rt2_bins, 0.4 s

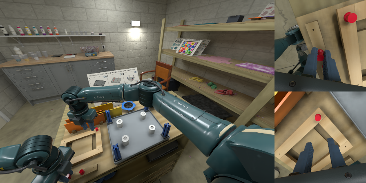R 486 81 120, 1 -1 -100, -49 -87 0, 30. L 334 174 56, 0 0 -100, 87 -48 0, 13. Base. Head -23 33. Camera 111 -35 538, 77 -33 -54, -39 -92 0

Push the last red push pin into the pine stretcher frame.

0 128 128 128 128 128 128 187 138 157 154 128 128 128 255 128 128 128 128 128
